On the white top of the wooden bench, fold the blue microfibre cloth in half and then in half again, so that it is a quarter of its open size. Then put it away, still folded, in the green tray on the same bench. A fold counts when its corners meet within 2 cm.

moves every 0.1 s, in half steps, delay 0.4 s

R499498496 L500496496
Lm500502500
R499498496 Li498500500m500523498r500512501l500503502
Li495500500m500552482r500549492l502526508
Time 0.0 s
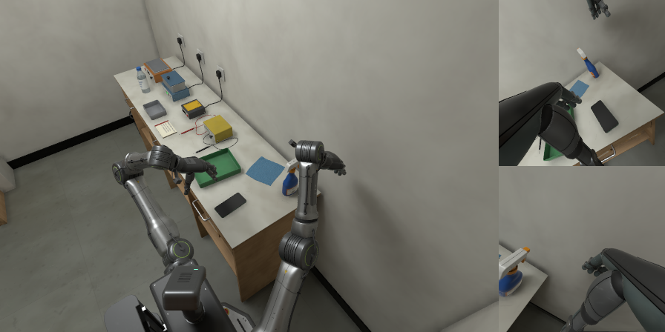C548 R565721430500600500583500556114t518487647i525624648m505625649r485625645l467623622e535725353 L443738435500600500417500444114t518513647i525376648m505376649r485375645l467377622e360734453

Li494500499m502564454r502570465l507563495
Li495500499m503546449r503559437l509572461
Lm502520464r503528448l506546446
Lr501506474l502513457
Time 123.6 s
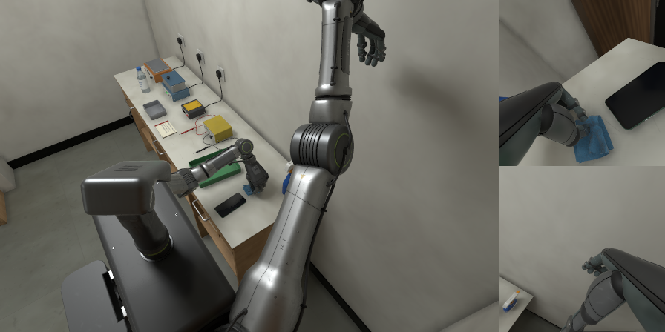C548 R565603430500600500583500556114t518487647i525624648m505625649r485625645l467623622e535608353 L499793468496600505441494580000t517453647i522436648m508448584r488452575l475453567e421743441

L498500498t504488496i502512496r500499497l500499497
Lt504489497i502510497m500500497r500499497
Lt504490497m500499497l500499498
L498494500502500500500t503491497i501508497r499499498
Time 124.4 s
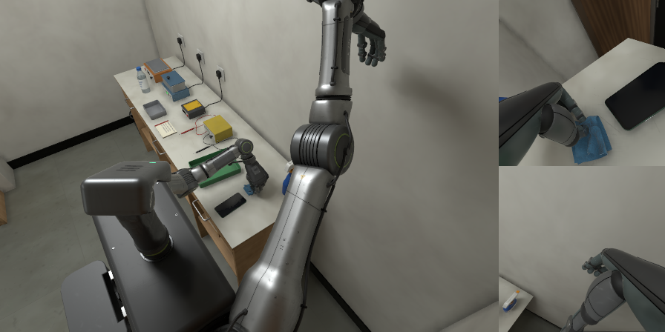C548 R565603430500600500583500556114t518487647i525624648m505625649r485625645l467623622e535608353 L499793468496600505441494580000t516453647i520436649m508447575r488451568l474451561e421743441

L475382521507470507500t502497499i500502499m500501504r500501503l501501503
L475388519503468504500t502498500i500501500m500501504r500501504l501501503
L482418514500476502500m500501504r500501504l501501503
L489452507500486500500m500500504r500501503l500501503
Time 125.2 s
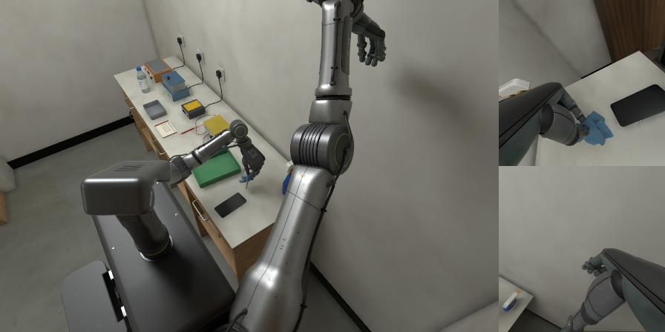C548 R565603430500600500583500556114t518487647i525624648m505625649r485625645l467623622e535608353 L493766474487598512427482566000t517453648i519435649m508448581r488451572l475452565e413733452

Lm499500502r500500502l501501502
hold
hold
Lm500500501r500500501
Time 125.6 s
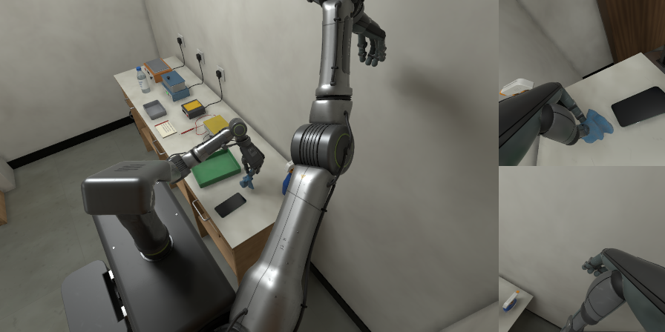C548 R566603430500600500583500556114t518487647i525624648m505625649r485625645l467623622e535608353 L493765474487598512426482565000t517453648i519435649m508448584r488451575l475453568e413733452

hold
hold
hold
hold
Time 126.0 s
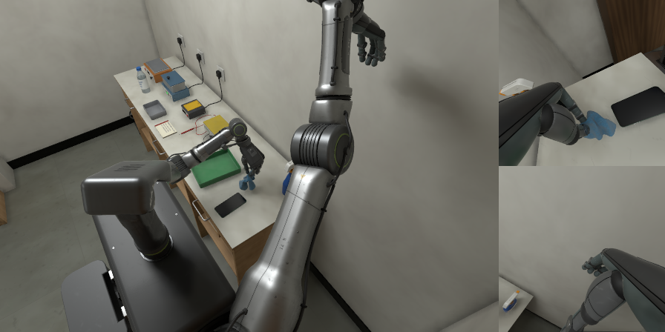C548 R565603430500600500583500556114t518487647i525624648m505625649r485625645l467623622e535608353 L493765474487598512426482565000t517453648i519435650m507448586r488452576l475454569e413733452

Lm500500501
hold
hold
hold
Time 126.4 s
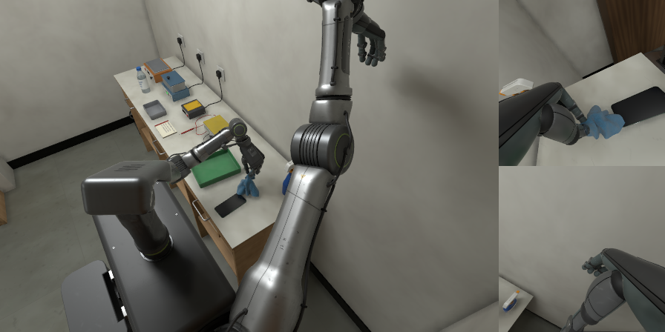C548 R565603430500600500583500556114t518487647i525624648m505625649r485625645l467623622e535608353 L493765474487598512426482565000t517453648i519435650m507448586r488452577l475454569e413733452

hold
Ll500500501
hold
hold
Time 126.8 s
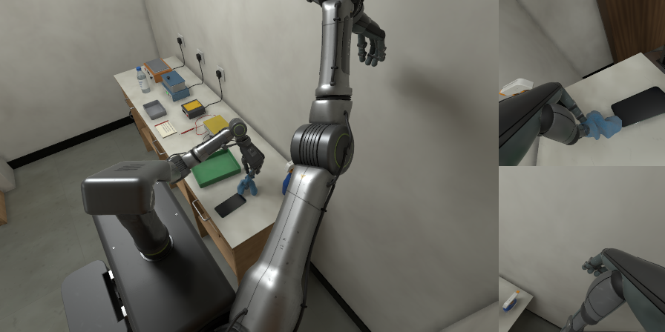C548 R565603430500600500583500556114t518487647i525624648m505625649r485625645l467623622e535608353 L493765474487598512426482565000t517453648i519435650m507448587r488452577l475454569e413733452

hold
hold
hold
hold
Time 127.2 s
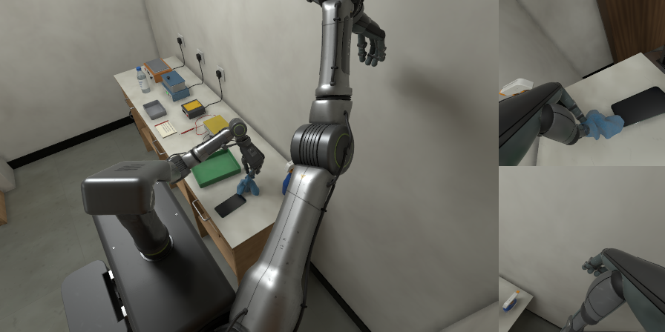C548 R565603430500600500583500556114t518487647i525624648m505625649r485625645l467623622e535608353 L493765474487598512426482565000t517453648i519435650m507448587r488452577l475454570e413733452

hold
hold
hold
hold
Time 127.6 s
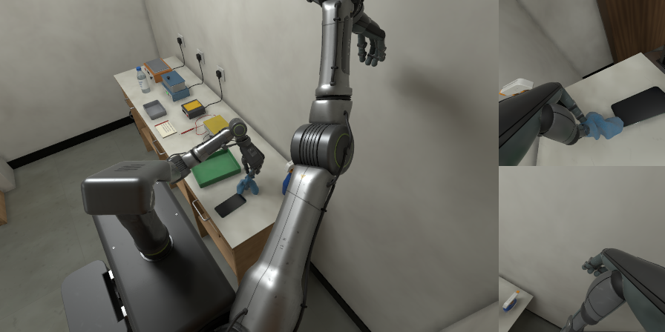C548 R565603430500600500583500556114t518487647i525624648m505625649r485625645l467623622e535608353 L493765474487598512426482565000t517453648i519435650m507448587r488452577l475454570e413733452

hold
hold
hold
hold
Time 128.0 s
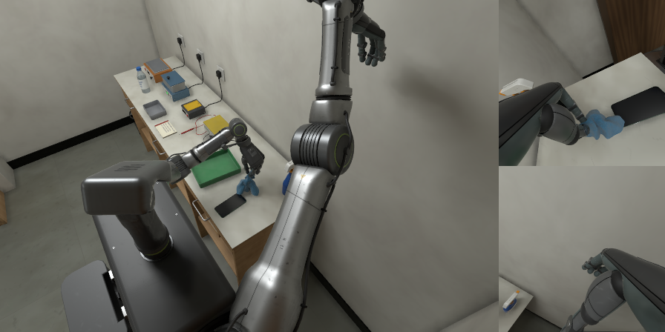C548 R565603430500600500583500556114t518487647i525624648m505625649r485625645l467623622e535608353 L493765474487598512426482565000t517453648i519435650m507448587r488452577l475454570e413733452

hold
hold
L509504509496506498500
L517510522495514495500
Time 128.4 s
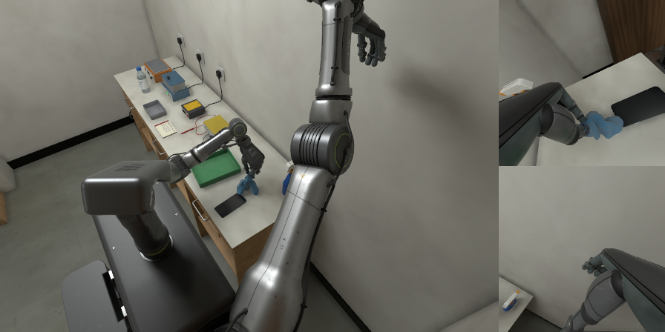C548 R565603430500600500583500556114t518487647i525624648m505625649r485625645l467623622e535608353 L493765474487598512426482565000t517453648i519435650m507448587r488452577l475454570e413733452

L526516534491518493500
L530518536491520491500
L532520534493520493500
L532520534495518493500
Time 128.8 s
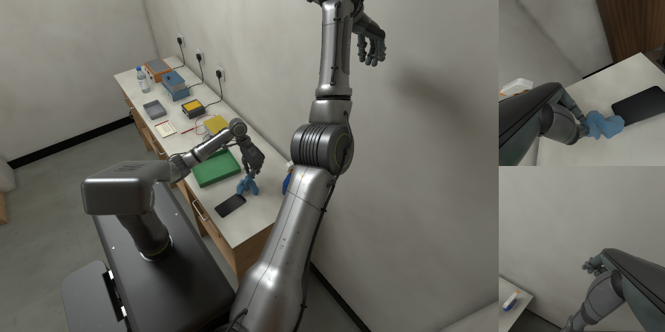C548 R565603430500600500583500556114t518487647i525624648m505625649r485625645l467623622e535608353 L493766475488599511427483566000t517453648i519435650m507448587r488452577l475454570e413733452

L534520533497518496500
L534518533497516496500
L534518533497516496500
L532518530497514496500
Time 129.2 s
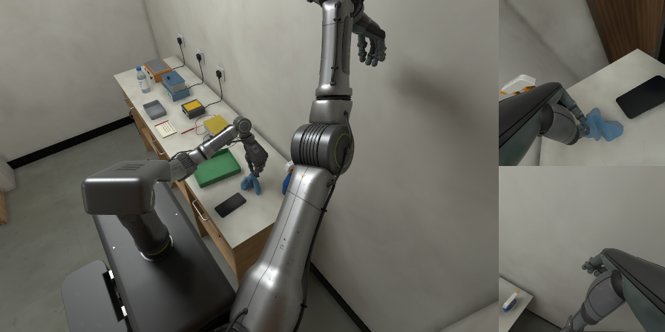C548 R566603430500600500583500556114t518487647i525624648m505625649r485625645l467623622e535608353 L499770482493600507435490576000t517453648i519435650m507448587r488452577l475454570e422730454

L524512521498510498500
L513506510500506498500
hold
hold
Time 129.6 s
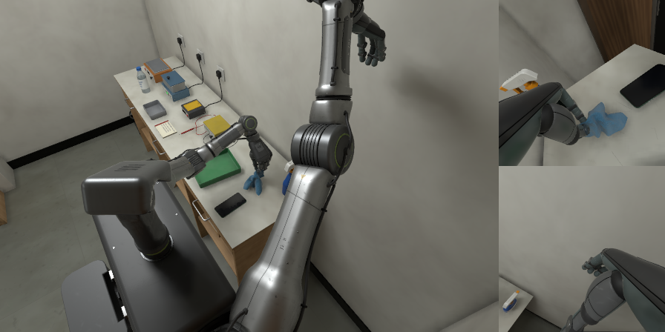C548 R565603430500600500583500556114t518487647i525624648m505625649r485625645l467623622e535608354 L504773487496600505441493581000t518453648i519435650m507448587r488452577l475454570e430728455

hold
hold
hold
hold
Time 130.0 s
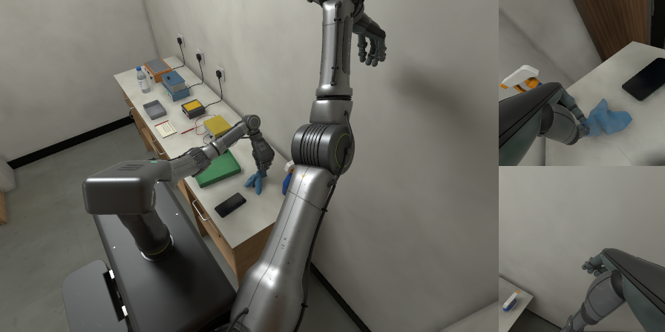C548 R565603430500600500583500556114t518487647i525624648m505625649r485625645l467623622e535608353 L506775489497600504444495583000t518453648i519435650m507448587r488452577l475454570e435726456

hold
L510496503510502497500
L521496509521502493500
L532498514530504490500
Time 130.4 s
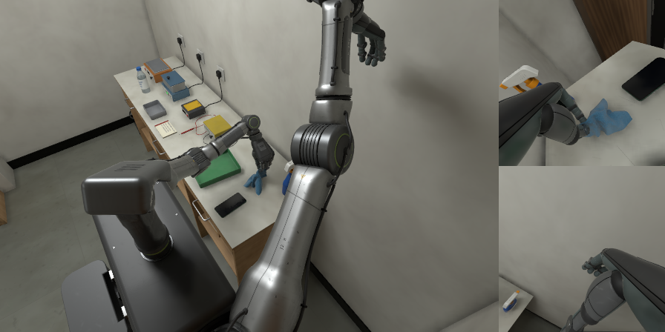C548 R565603430500600500583500556114t518487647i525624648m505625649r485625645l467623622e535608353 L506775489497600505444494583000t518453648i519435650m507448587r488452577l475454570e435726456

L536498515534504486500
L538500515538506487500
L534502514540506487500
L531506514542508487500
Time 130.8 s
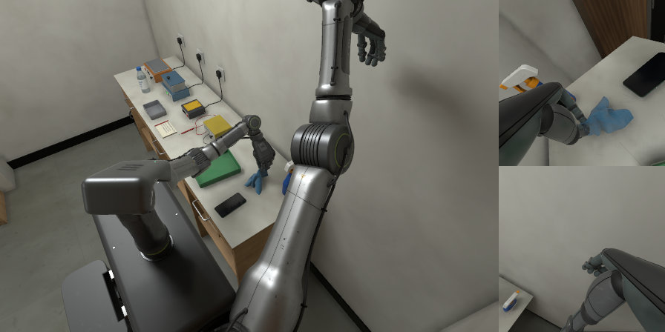C548 R565603430500600500583500556114t518487647i525624648m505625649r485625645l467623622e535608353 L509775491500599513445489583000t518453648i519435650m507448587r488452577l475454570e435727455

L525512511540508487500
L511518509535508490500
L495524509529506496500
L477526509
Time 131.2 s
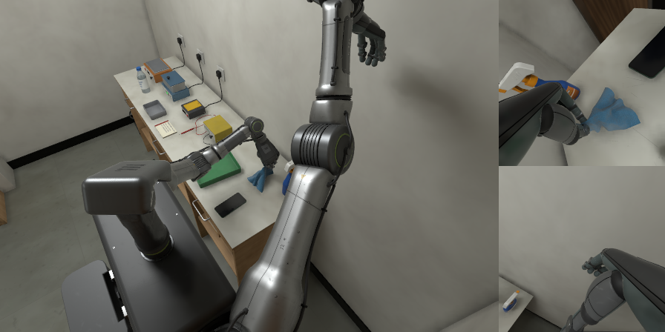C548 R566603430500600500583500556114t518487647i525624648m505625649r485625645l467623622e535608353 L515775495507594533446475581000t518453648i519435650m507448587r488452577l475454570e435731452

L467524508510502499500
L461520505
L459516505
L468508502502500500500
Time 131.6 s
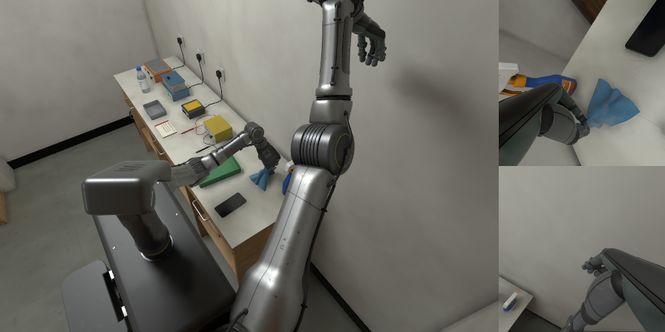C548 R565603430500600500583500556114t518487647i525624648m505625649r485625645l467623622e535608353 L516779498511587548448464577000t518453648i519435650m507448587r488452577l475454570e432735448

hold
hold
hold
hold
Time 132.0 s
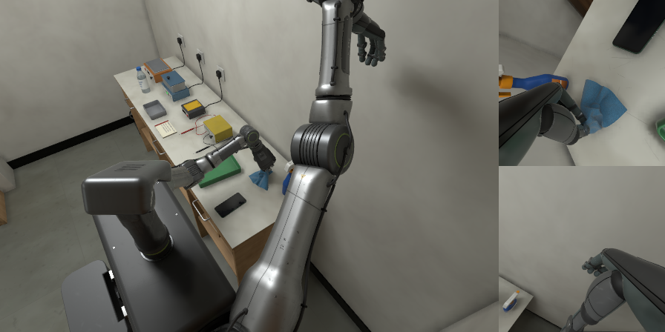C548 R565603430500600500583500556114t518487647i525624648m505625649r485625645l467623622e535608353 L510782499512586550448462577000t518453648i519435650m507448587r488452577l475454570e426737448

hold
L511496491488496500500
L522494485474492499500
L534492482464488496500
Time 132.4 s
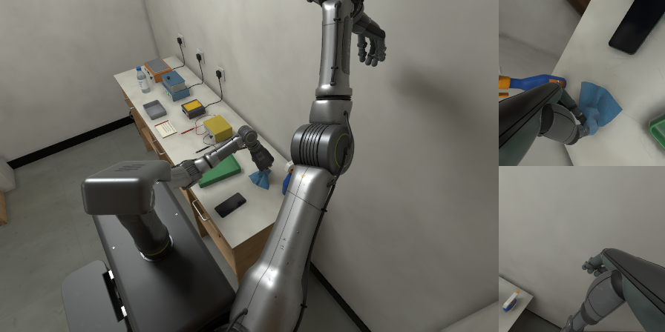C548 R566603430500600500583500556114t518487647i525624648m505625649r485625645l467623622e535608353 L509782499512586550448462577000t518453648i519435650m507448587r488452577l475454570e426737448

L537494480462488495500
L537498480463490493500
L537500478463492491500
L537502478465492490500
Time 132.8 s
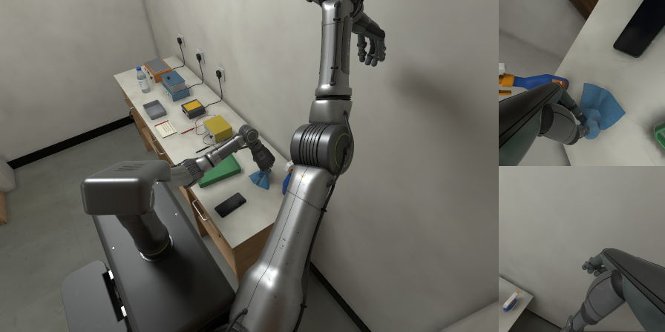C548 R565603430500600500583500556114t518487647i525624648m505625649r485625645l467623622e535608353 L512782497511590541446471579000t518453648i519435650m507448587r488452577l475454570e429735449

L535504478467492490500
L524502483
hold
L505498495496500498500
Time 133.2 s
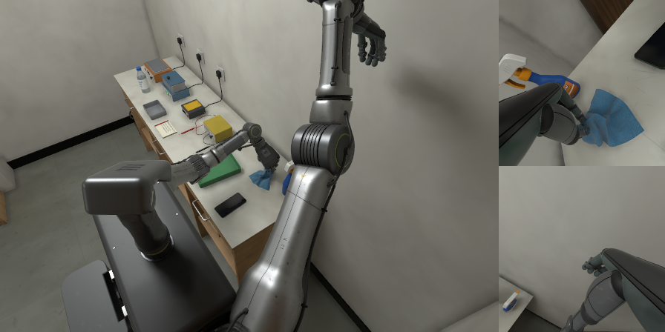C548 R566603430500600500583500556114t518487647i525624648m505625649r485625645l467623622e535608353 L518783494513597522441489580000t518453648i519435650m507448587r488452577l475454570e435731452

L500496498498500498500
hold
L498496498
hold
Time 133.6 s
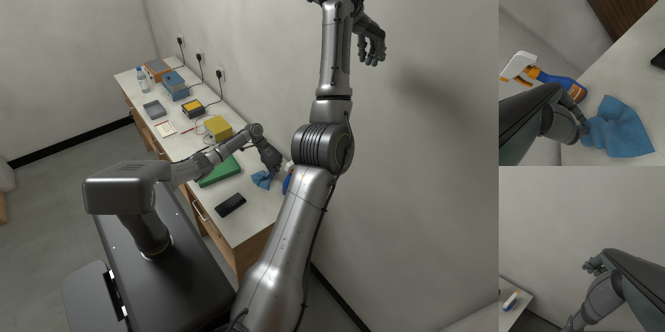C548 R566603430500600500583500556114t518487647i525624648m505625649r485625645l467623622e535608353 L521784492516598513439499579000t518453648i519435650m507448587r488452577l475454570e439730452

L502506502498498504500
L507520511493494509500
L508526513493492511500
L507520509495494509500
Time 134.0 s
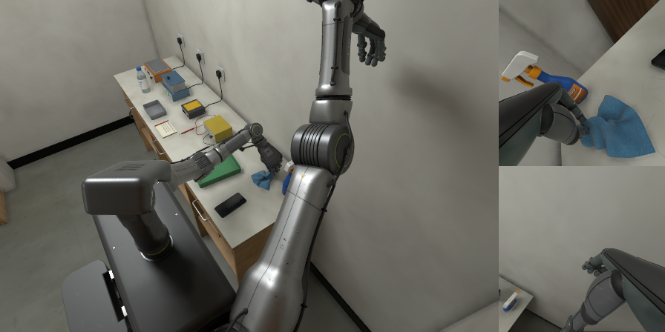C548 R565603430500600500583500556114t518487647i525624648m505625649r485625645l467623622e535608353 L522784492516598513439500579000t518453648i519435650m507448587r488452577l475454570e439730452

hold
hold
hold
hold
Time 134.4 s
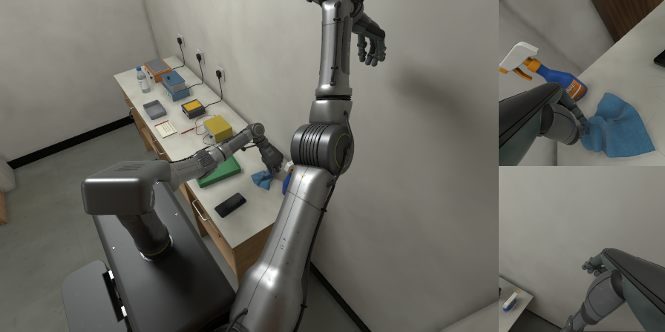C548 R566603430500600500583500556114t518487647i525624648m505625649r485625645l467623622e535608353 L522787494511599509436500577000t518453648i519435650m507448587r488452577l475454570e444727453

L498480498498492502500
L496466501495484505500t500503500i500497500r500500501
L486456502493476507500t500510500i499491500m500500501
L472460500493472507500t500514500i498487500l500500501
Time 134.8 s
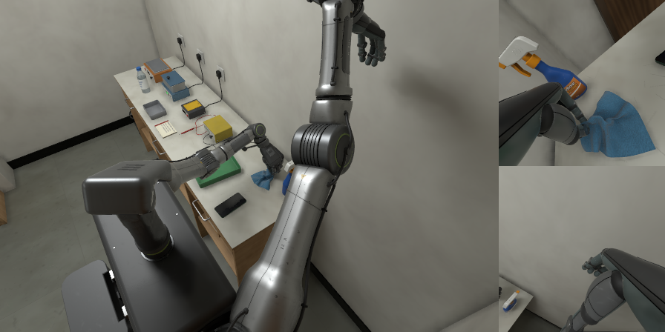C548 R565603430500600500583500556114t518487647i525624648m505625649r485625645l467623622e535608354 L522788494510599509436499577000t518453648i519435650m507448587r488452577l475454570e445726453

L458468499493470505500t500512500i499488500m500500501
L450476498493470505500
L446486495493472505500i500497500
L446492495493474505500
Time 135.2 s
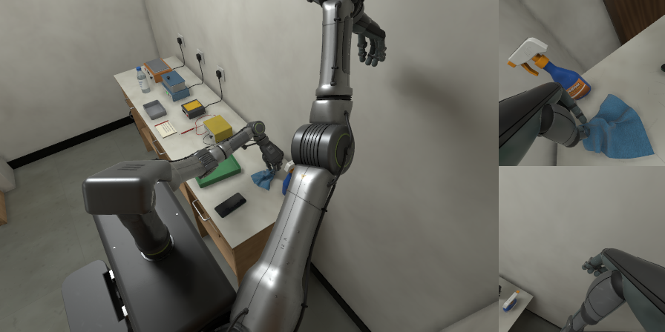C548 R566603430500600500583500556114t518487647i525624648m505625649r485625645l467623622e535608353 L521783495506600507428499569006t518462648i519427649m507448588r488452578l475454570e441727454

L447500491494476503500
L447502491494476503500
L447506491494476501500
L447506491494478501500
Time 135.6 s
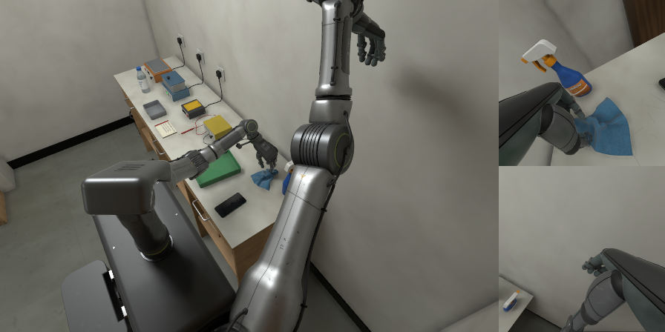C548 R565603430500600500583500556114t518487647i525624648m505625649r485625645l467623622e535608353 L513780494502600504418500557016t518468648i518421649m507448588r488452578l474454571e430729454

L461504493496484501500
hold
hold
hold
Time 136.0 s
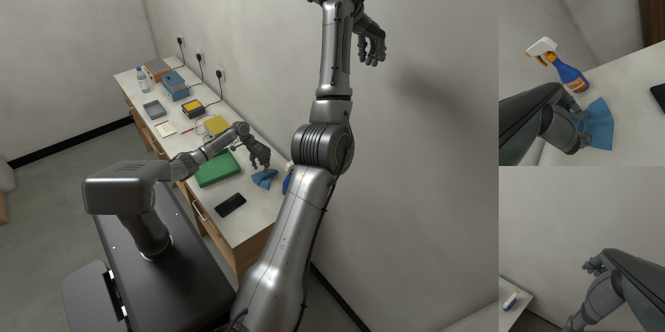C548 R566603430500600500583500556114t518487647i525624648m505625649r485625645l467623622e535608353 L504781493501600501411500546016t518468648i518421649m507448588r488452578l474454571e419731454

hold
hold
L498512498500490498500
L498530500500482498500
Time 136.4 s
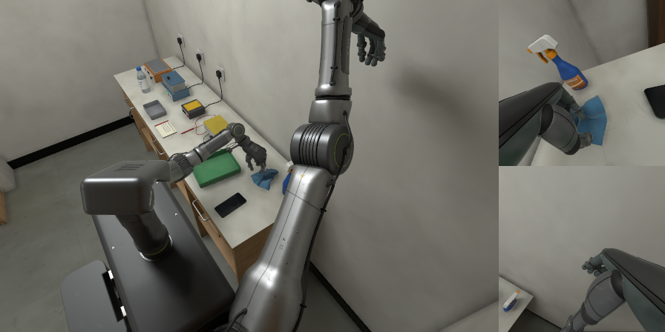C548 R565603430500600500583500556114t518487647i525624648m505625649r485625645l467623622e535608353 L502782493500600500409500542016t518468648i518421649m507448588r488452578l474454571e416732453

L500546500499476496500
L502552500499478496500
L502546498
L500536496500492498500
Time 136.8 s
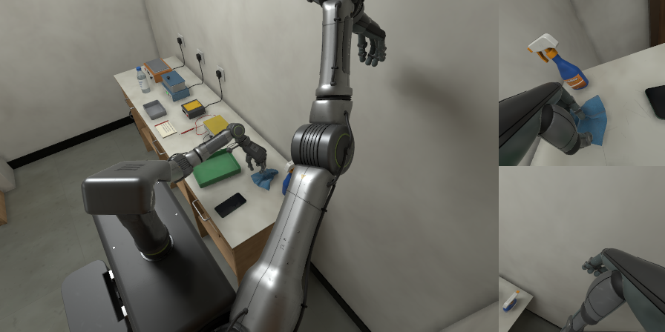C548 R565603430500600500583500556114t518487647i525624648m505625649r485625645l467623622e535608353 L501783493501600500408501539016t518468648i518421649m507448588r488452578l474454571e415733452

L499522496
L499512496
L499506496502500500500
hold
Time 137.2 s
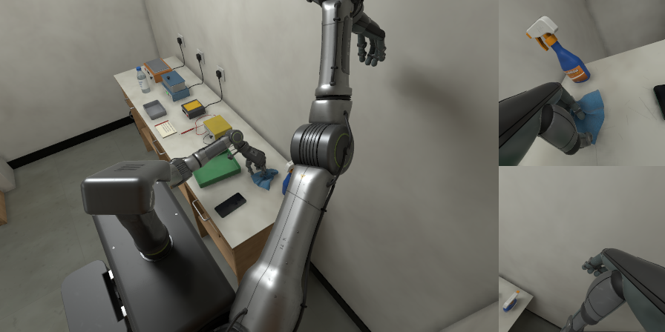C548 R565603430500600500583500556114t518487647i525624648m505625649r485625645l467623622e535608353 L502791493502600499405503530016t518468648i518421649m507448588r488452578l474454571e415736449

hold
L500502498
Lt501501500
hold
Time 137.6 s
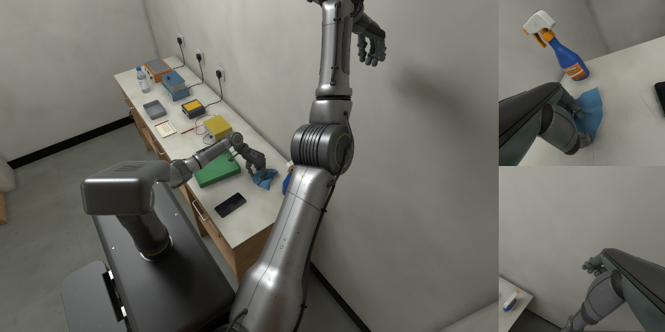C548 R565603430500600500583500556114t518487647i525624648m505625649r485625645l467623622e535608353 L502793493502600499404502529016t517468648i518421649m507448588r488452578l474454571e415736449

Lt500496500i500504500
Li500506500
hold
Lt500495500i500506500
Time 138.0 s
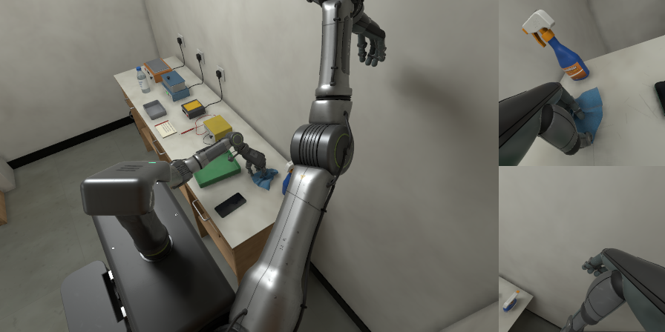C548 R565603430500600500583500556114t518487647i525624648m505625649r485625645l467623622e535608353 L502793493502600500404502529016t518468648i518421649m507448588r488452578l474454571e415736449

Li500506500
Lt500495500i500506500
Lt500495500i501507500
Lt500495500i501507500
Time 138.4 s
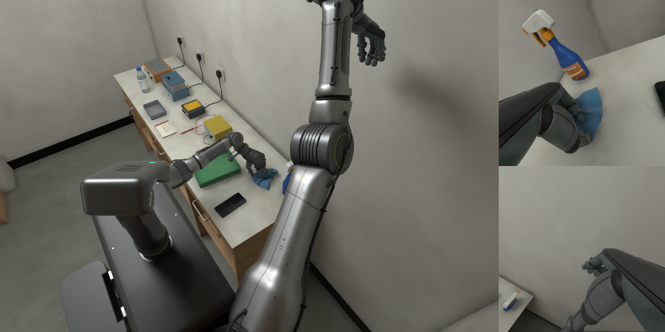C548 R565603430500600500583500556114t518487647i525624648m505625649r485625645l467623622e535608353 L502793493502600500404502529011t518466648i519426650m507448588r488452578l474454571e415736449

Lt500494500i501507500
Lt500494500i501508499
Lt500494499i501507498
Lt500493500
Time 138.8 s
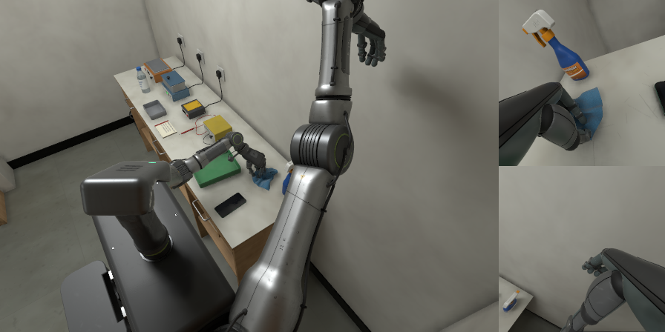C548 R565603430500600500583500556114t518487647i525624648m505625649r485625645l467623622e535608353 L502793493502600500404502529001t518460648i519434650m507448588r488452578l474454571e415736449

Lt501491497i501505498
Lt503477492i504519492m500500497r500500498l501499497
Lt504465484i506532483m500500496r500500496
Lt505462482i507536480l501499497
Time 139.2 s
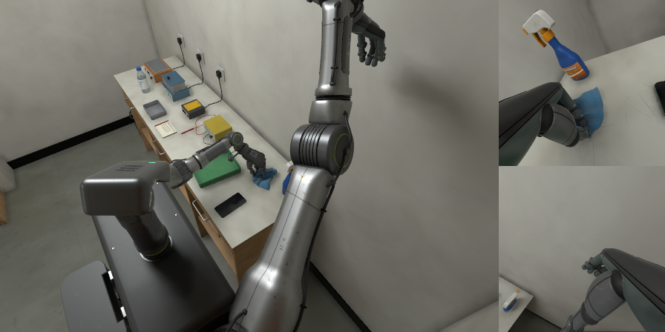C548 R565603430500600500583500556114t518487647i525624648m505625649r485625645l467623622e535608353 L502793493502600500404502529000t517457649i520440649m507448588r488452578l474454571e415736449

Lm500500496r500500497l501500497
Lm500500496r500500497
Lr500500497l500500497
Lm501500496r500499497l500500497
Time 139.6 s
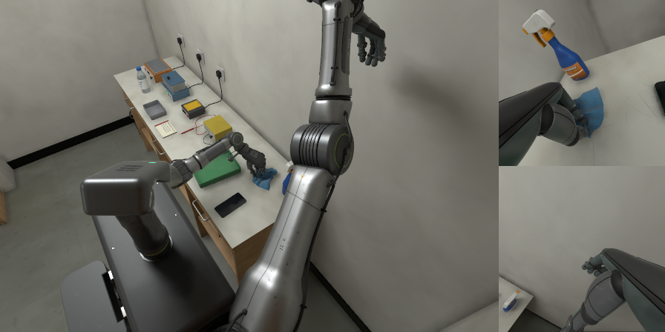C548 R565603430500600500583500556114t518487647i525624648m505625649r485625645l467623622e535608353 L502793493502600500404502529000t517455648i520440649m507448585r488452575l475453568e415736449

Lr500499497
Lm500500496r500499497l500499497
Lm500500497r500499497
Lm500499497
